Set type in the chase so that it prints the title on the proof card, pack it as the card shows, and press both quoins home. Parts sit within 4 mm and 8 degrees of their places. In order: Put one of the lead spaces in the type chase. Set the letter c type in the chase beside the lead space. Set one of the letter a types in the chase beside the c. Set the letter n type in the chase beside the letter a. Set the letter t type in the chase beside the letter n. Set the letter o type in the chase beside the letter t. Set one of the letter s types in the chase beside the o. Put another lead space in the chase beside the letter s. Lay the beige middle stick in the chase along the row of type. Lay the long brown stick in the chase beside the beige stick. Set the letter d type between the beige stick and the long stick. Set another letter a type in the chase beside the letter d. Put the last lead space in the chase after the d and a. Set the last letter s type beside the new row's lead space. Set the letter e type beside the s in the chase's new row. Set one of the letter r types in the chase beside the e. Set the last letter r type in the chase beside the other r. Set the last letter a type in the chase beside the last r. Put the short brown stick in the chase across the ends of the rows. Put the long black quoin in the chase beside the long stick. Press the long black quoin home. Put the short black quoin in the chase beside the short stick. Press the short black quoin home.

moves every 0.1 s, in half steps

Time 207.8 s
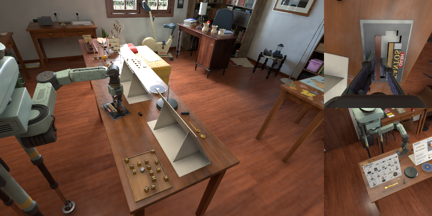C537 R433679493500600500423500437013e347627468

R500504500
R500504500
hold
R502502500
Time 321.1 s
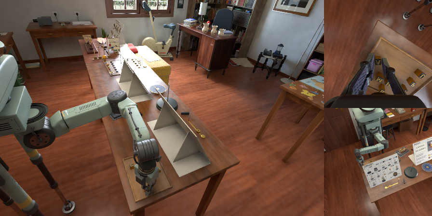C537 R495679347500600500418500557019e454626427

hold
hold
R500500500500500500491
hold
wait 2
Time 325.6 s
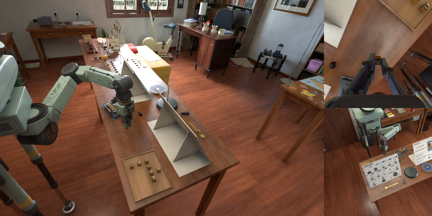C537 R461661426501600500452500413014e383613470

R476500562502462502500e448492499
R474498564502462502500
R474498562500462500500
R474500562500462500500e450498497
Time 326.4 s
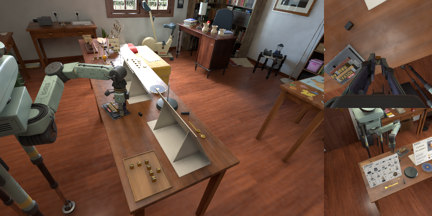C537 R450661453500600500506500400014e362613469

R474498562500462500500
R474500562500462500500e467494492
R474502562502462500500
R474500562502464500500
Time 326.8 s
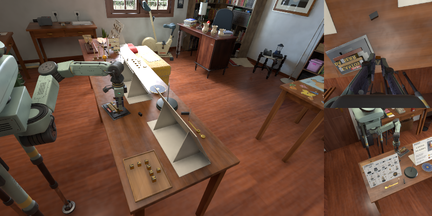C537 R445661466500600500533500406014e355612467

R476500560500464500500
R477500555500466500500e482494493
R479500549500470500500
R482504539502476500500
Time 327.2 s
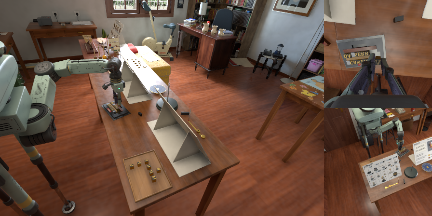C537 R440661477500600500555500416014e351612466

R486516531500482500500
R493528520500488500500
R497536510500494500500
R500536502e498510502
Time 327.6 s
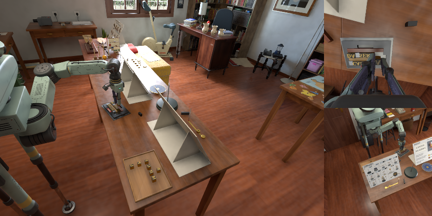C537 R438667482500600500563500422014e349615467

R500530500
R500522500
R500516500
hold
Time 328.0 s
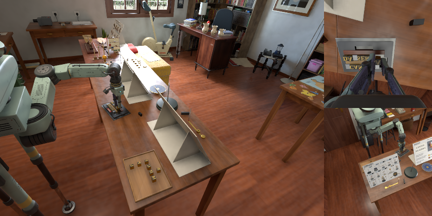C537 R438672482500600500563500422014e349616467

hold
hold
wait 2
R498502498
R494504498
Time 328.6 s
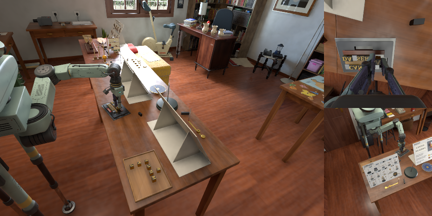C537 R438672482500600500563500422014e349617467

R494506498
R496506498
R500508498500498500500
R500510500
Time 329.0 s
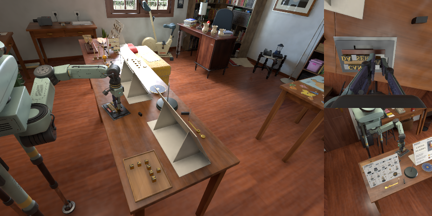C537 R437674482500600500564500423014e348617467

R500510500
R500510500
R500510500
R500508500
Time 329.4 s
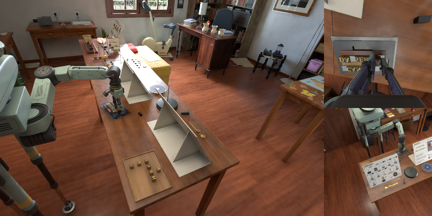C537 R437676482500600500564500423014e348619467

R498504500
R496502502
hold
R498500502
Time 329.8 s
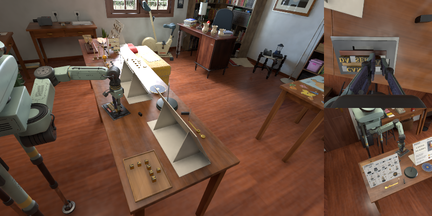C537 R437677482500600500564500423014e347619467

R498500502
hold
hold
hold
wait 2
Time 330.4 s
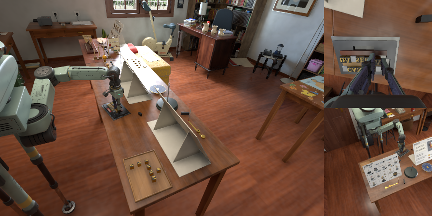C537 R436677482500600500564500423014e347619467

R500500500500500500514
R500500500500500500506
hold
hold
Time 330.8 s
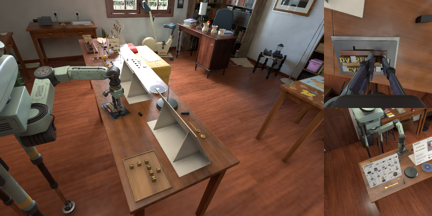C537 R436677482500600500564500423020e347619467

hold
hold
R500492500
R498484500
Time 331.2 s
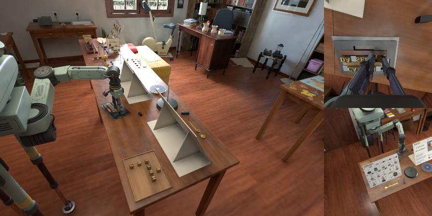C537 R436676482501600500564500423020e347619467

R498474500e500482494
R498468502500502500534
R498468508500506500500
R495476516500512500500
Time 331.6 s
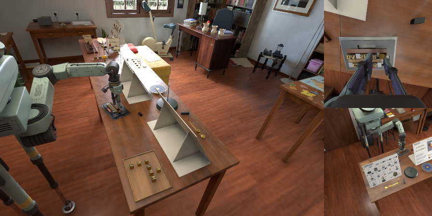C537 R436669483501600500561500421033e347616466

R490488529500520500500
R486496539500526500500
R485500549500530500500e498510502
R483500553500534502500
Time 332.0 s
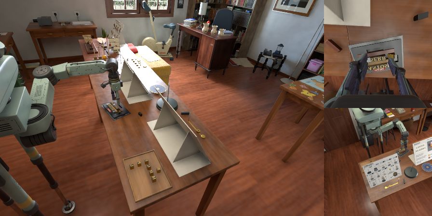C537 R433668492501600500545500411054e347618466

R481500557502536502500
R481500557502538500500
R481500557500538500500e502508504
R481500555500538500500
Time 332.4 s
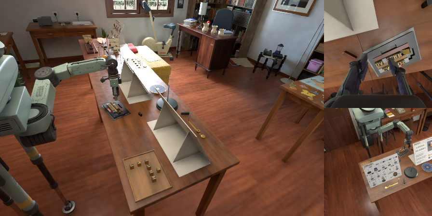C537 R429668504500600500518499402054e347620467

R483500555502538500500
R483500557502538500500
R483500557502536500500
R481502553502534502500e514502505
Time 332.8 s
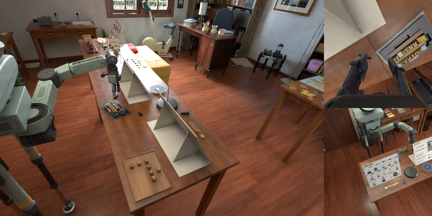C537 R425668516501600500492500400054e350623469

R483500549500532502500
R487498545500530500500
R488504539502526500500
R488508531502522500500
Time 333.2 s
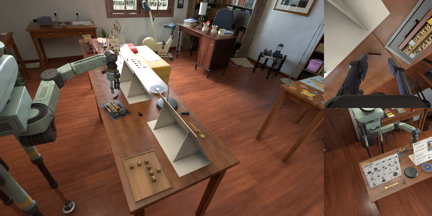C537 R422669525500600500471500404054e353624470

R491518521502514500500
R497530512502508500500
R498536504e496512500
R500532500
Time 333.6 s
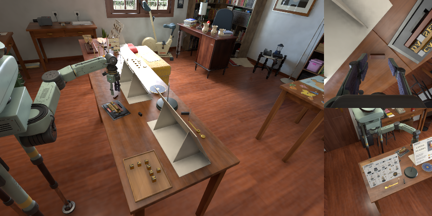C537 R422675527500600500466500406054e353626470

R500520500500500500500
R502514500
hold
hold
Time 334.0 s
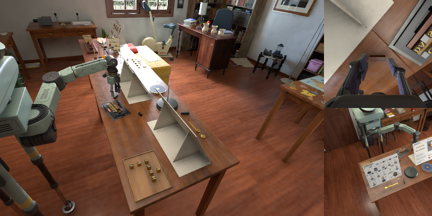C537 R422677527500600500466500406054e353628470

hold
R500500500
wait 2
R500494500
R500486500
R500476500
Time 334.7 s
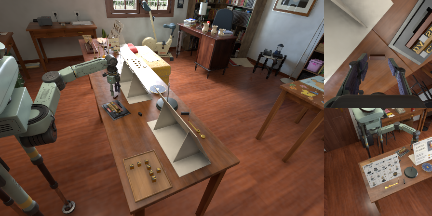C537 R422676527500600500466500406054e353628470

R500468498500500500470
R503470488500502500500
R508476473500508500500
R517486453500514500500e488486495
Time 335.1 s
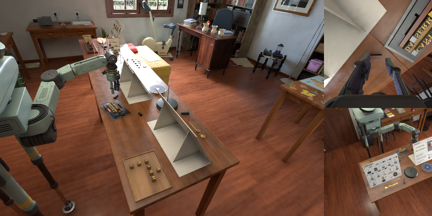C537 R423670525500600500463501407039e352625470

R522494437500520500500
R527500422498526500500
R531500416498528500500e488500497
R535500412498528500500
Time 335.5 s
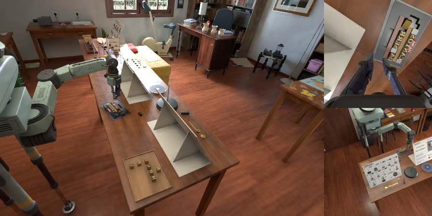C537 R429669507500600501446501416024e349624469

R533500414498526500500
R529502418498526500500e500498500
R528500426498524500500
R524498432498522500500
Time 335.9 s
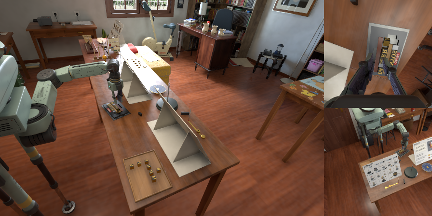C537 R435669490500600500431500427024e349624468

R522500441498520500500
R519500451500516500500e508498502
R516502459500514500500
R510508471498510500500
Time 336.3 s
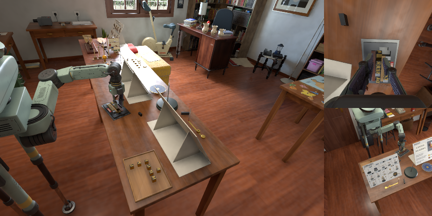C537 R439670480500600501423500436024e350624469

R505516486
R502518496
R500514498
R500508500
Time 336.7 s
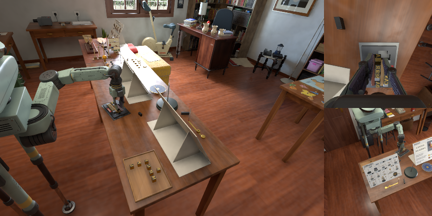C537 R439673479500600500423500436024e351626469

hold
hold
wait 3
R500504498502502500500
R502506496
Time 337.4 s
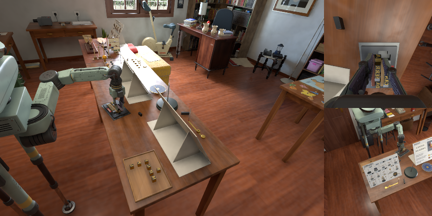C537 R439674479500600500422500437024e351626469

R502508496
R502510496
R502512498
R502512500e498498500
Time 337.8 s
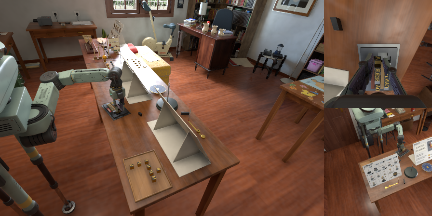C537 R440676478500600500422500437024e351627470

R502510500
R500510500
R500510500
R500508500
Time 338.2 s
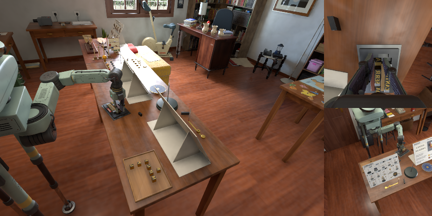C537 R440678478500600500422500437024e351627470

R500506500
hold
R498502500
hold
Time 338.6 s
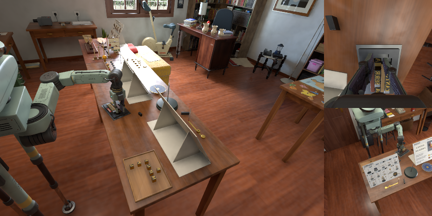C537 R439679478500600500422500437024e350628470

hold
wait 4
R502500500500500500489
hold
R500500500
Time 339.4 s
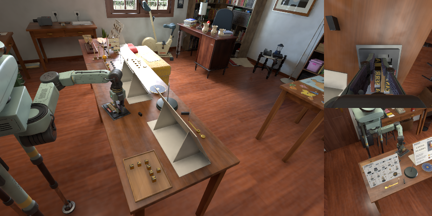C537 R440679478500600500422500437018e350628470

hold
hold
R500500500500500500495
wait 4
R500494500
R500484500
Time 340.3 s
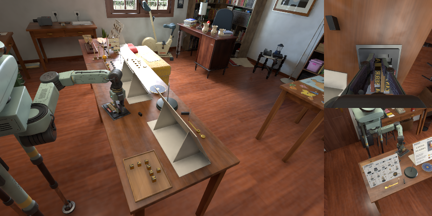C537 R440678478500600500422500437017e350628470

R500474500
R500468500
R500464498500498498500
R504464494498496496500
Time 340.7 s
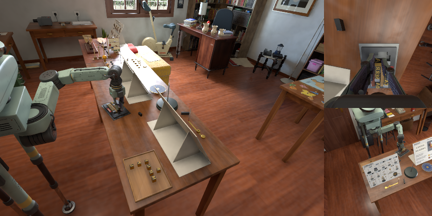C537 R440672478501600500423501437017e351625469

R507474488493490490500e492494496
R511486481491486485500
R514494473487482479500
R516500469485478477500
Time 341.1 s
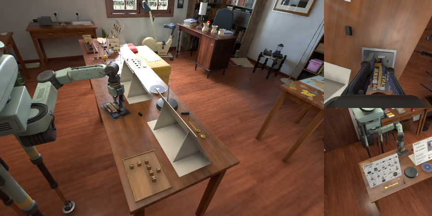C537 R441668475509600496428504431017e347627469

R518502467484478475500
R518504467484478475500e465538490
R518502467484478475500
R516502467482478475500
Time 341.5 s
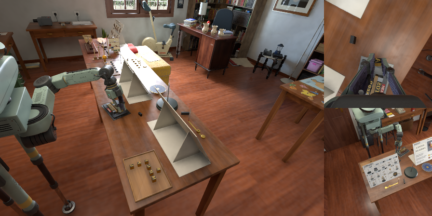C537 R446669467530595487443507418017e341635467

R516502467484478475500
R516504467484478475500
R518504465484478475500e465548480
R518504465484478475500
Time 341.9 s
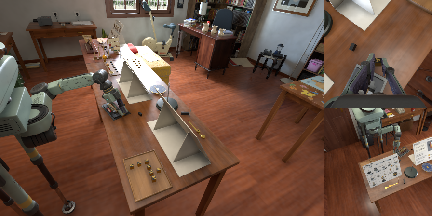C537 R449669460549586483458506409017e334645464

R514506467485478477500
R512508471487482479500
R512504475489484481500e477540481
R511506477491486485500
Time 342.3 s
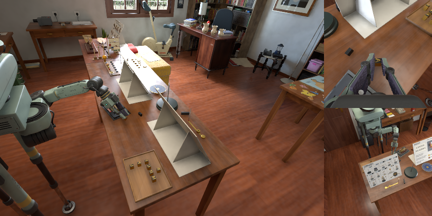C537 R452671453564575484473502404017e328655459

R505518484493490490500
R503526490496496494500
R500530498498498496500
R500528500
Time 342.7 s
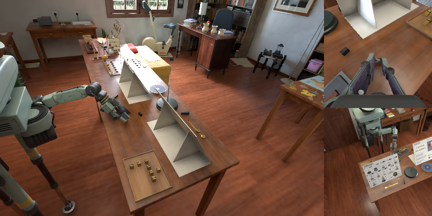C537 R453675451569571484478500403017e326661456

R500522500
R500514500
R498508500
Re498494500
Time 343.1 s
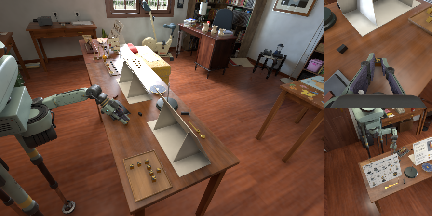C537 R453679451569571484478500403017e325664455

hold
hold
hold
R500500500
R500502500
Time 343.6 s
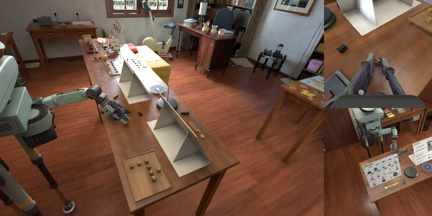C537 R453679451569571484478500403017e325663455

R500506500
R500506500
R500504500
R500504500
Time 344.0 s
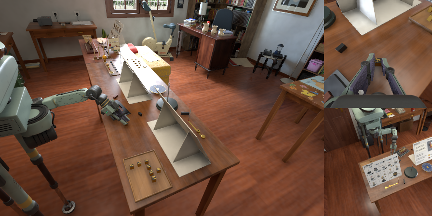C537 R453680451569571484478500403017e325664455

hold
R500502500
R500502500
R500504498
R500500500
